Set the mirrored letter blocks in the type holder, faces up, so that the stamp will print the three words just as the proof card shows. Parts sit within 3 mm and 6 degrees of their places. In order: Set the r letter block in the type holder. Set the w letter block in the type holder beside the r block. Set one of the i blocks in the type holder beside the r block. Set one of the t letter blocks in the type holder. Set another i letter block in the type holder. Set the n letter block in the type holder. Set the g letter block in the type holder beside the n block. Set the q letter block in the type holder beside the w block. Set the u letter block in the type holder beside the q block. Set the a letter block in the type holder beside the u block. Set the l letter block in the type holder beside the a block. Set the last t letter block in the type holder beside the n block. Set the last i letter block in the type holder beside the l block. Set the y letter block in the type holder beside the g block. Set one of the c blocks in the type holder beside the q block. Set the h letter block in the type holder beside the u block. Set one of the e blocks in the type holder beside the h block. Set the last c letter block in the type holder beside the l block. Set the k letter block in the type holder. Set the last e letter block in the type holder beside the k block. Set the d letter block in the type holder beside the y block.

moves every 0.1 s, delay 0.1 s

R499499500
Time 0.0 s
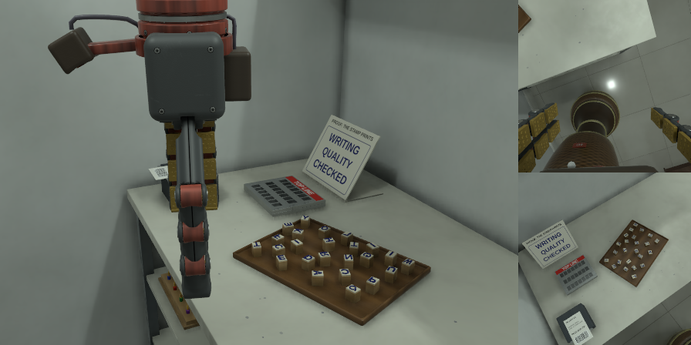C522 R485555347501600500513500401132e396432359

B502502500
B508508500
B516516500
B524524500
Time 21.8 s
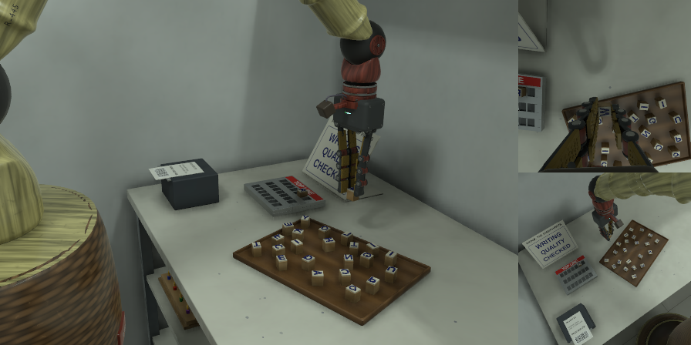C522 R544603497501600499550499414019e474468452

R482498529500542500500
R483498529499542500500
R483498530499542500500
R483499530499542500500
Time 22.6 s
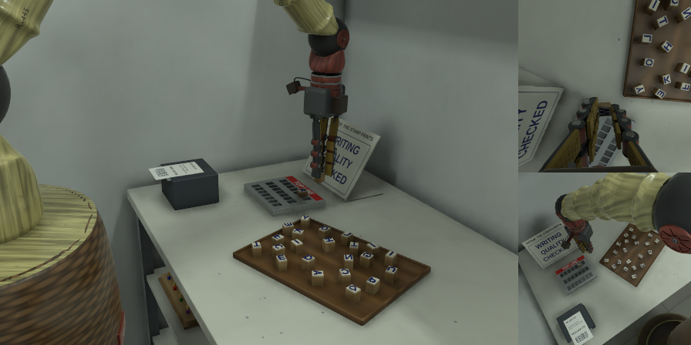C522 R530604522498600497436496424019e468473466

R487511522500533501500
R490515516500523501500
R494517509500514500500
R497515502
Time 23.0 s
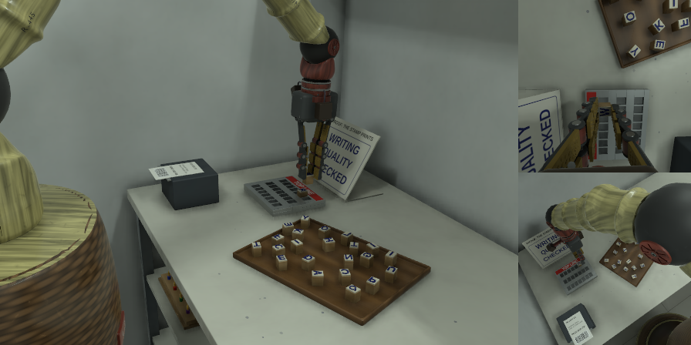C522 R525610531495600497410494456019e467478472

R499510499501502500500
R499504498
R499500499
hold
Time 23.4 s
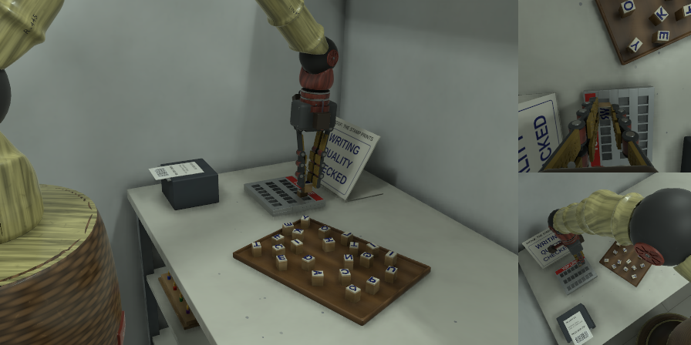C522 R525614531495600498409495459019e469481473

hold
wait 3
R499499499
R499501499500499500500
R499503499
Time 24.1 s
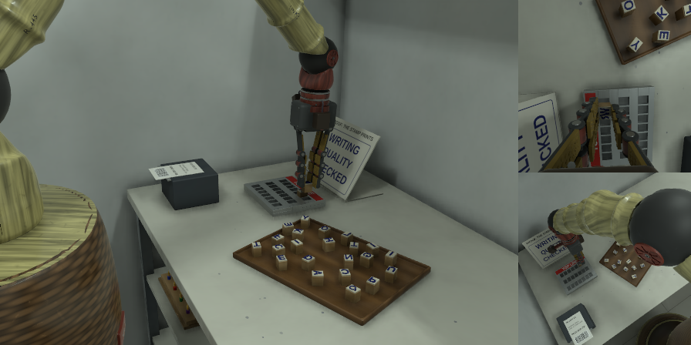C522 R525614532495600498409495459019e469481473

R499504499
R499504499
R499504499
R499503499
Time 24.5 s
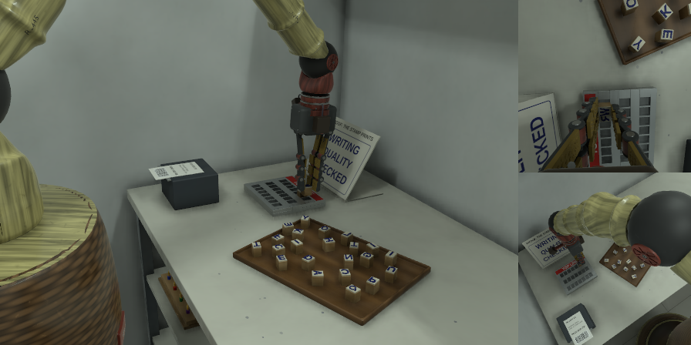C522 R525617532495600498409494459019e469483474

R499503499
R499503499501500499500
R499503498501500498500
R498503498501500497500
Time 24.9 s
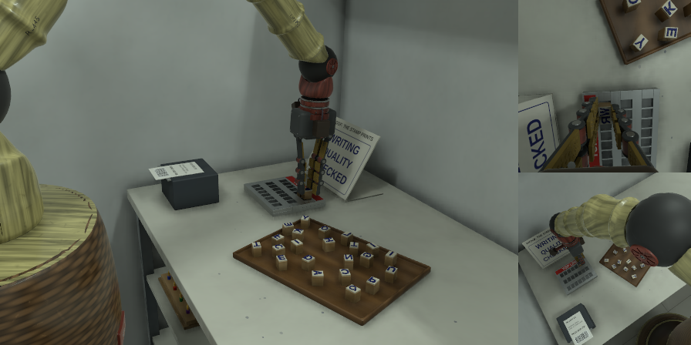C522 R525619532495600498409495459019e469484474

R498503499501500497500
R498501499502500497500
hold
hold
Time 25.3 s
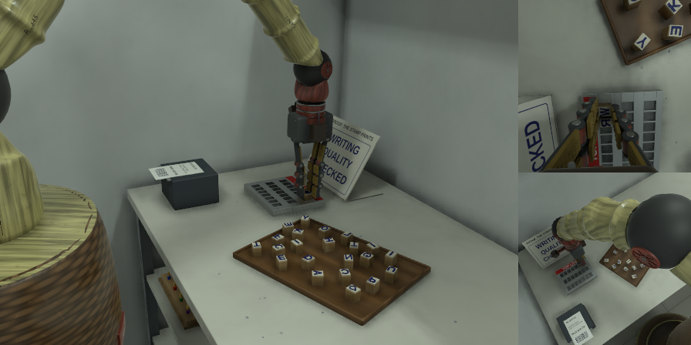C522 R524621531499600500409499459019e468483474

hold
hold
R499498500500500500515
R499498500500500500505
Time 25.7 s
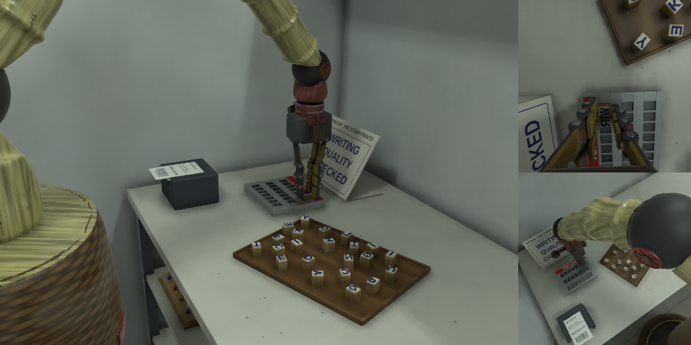C522 R524621531500600500409500459019e468483474

hold
hold
hold
hold
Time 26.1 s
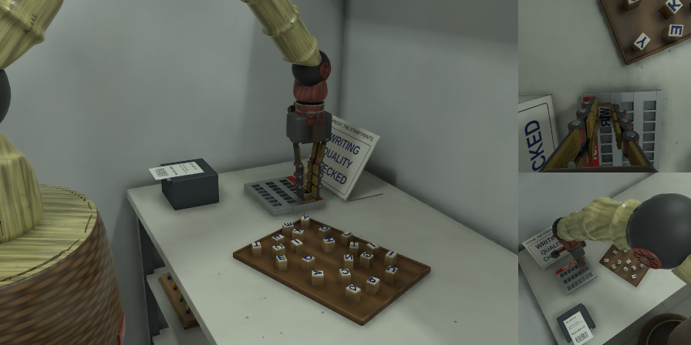C522 R524621532500600500409500459021e468483474

R499495498
R499486498
R501476495500499500504
R505466488500497500500
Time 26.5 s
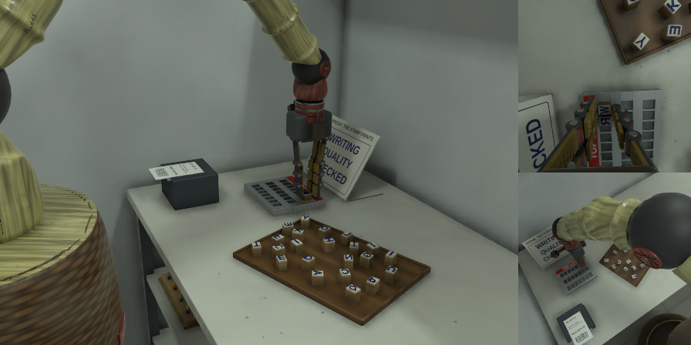C522 R524619531500600500409500459024e468482474

R511466476500495500500
R518473464500493500500
R522484455500491500500
R524491452500490500500
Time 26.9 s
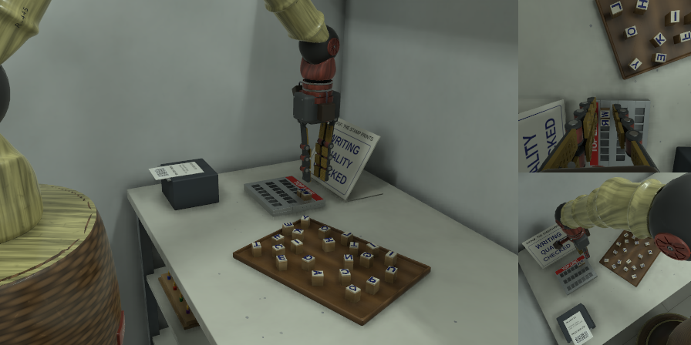C522 R529607523500600500412500452028e467473466

R524495452500490500500
R523497452499490500500
R523498452499490500500
R523498452499490500500
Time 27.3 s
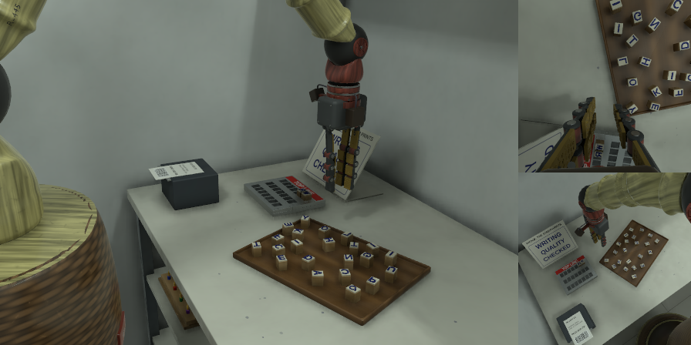C522 R539605503500600501420500440028e472469455

R523498452500490500500
R522500454500490500500
R520502457500491500500
R518505460499492499500
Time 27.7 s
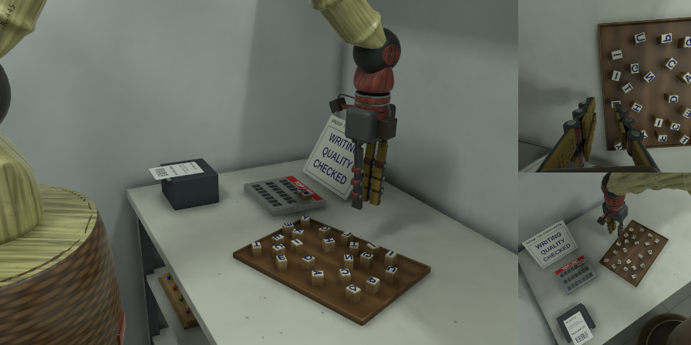C522 R549605483499600501430500429028e477469445

R517509465499493499500
R514513470499494500500
R510517477500495500500
R506518486500497499500
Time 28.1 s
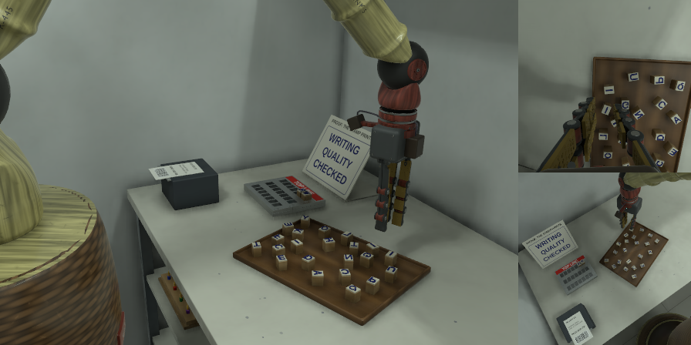C522 R557609468499600500438500422028e482472439

R502517493
R499513497
R499507498
hold
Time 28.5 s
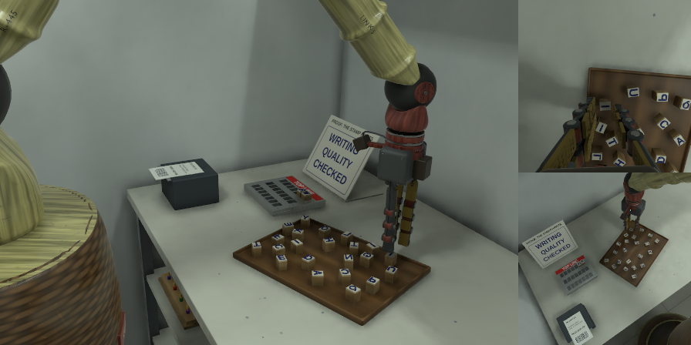C522 R559617465500600500440500420028e486477438

hold
R499498499
hold
R499501499500499500500
R499504499
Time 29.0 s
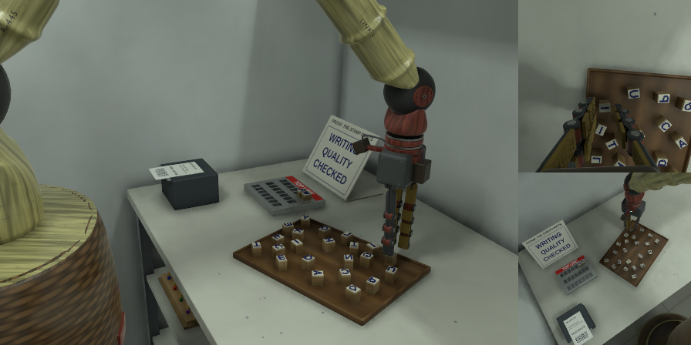C522 R559618464500600500440500420028e486477438

R498507498
R499508499
R499506499
hold
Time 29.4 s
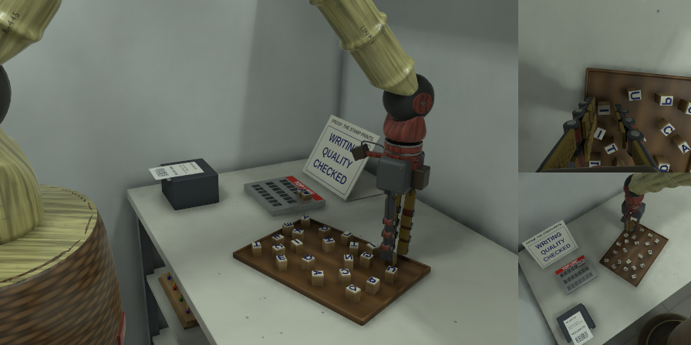C522 R559621464500600500441500420028e487479438

hold
R499498499500500500481
R499498499
hold
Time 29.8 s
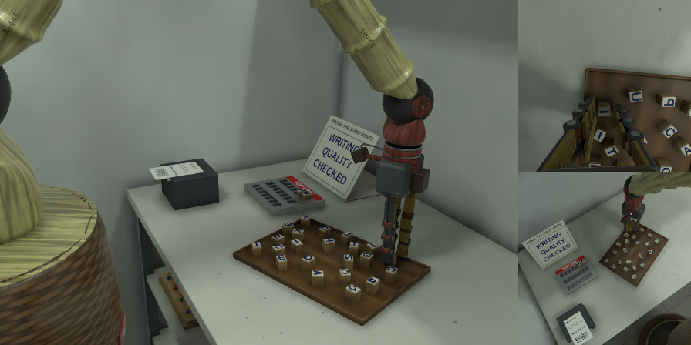C522 R559622464500600500441500420028e487480438

hold
hold
hold
hold
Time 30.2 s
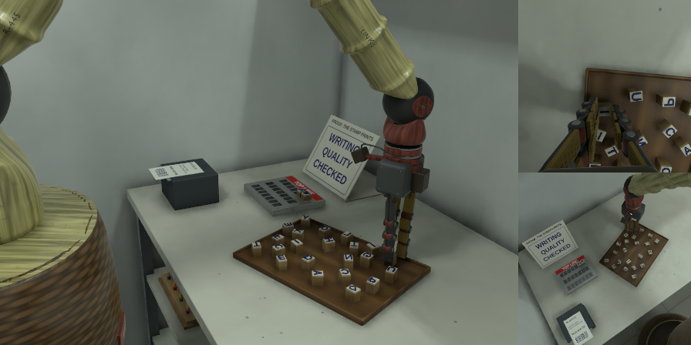C522 R559622464500600500441500420019e487480438

hold
R499497499
R499490499
R499482500
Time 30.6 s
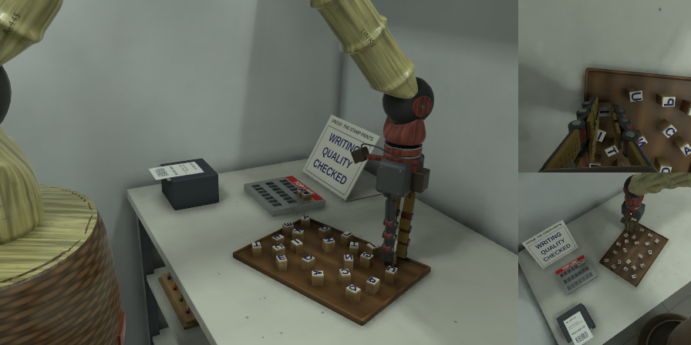C522 R559622464500600500441500420019e487480438

R497470505500501500500
R492462512500503500500
R486464524500505500500
R480473536500507500500
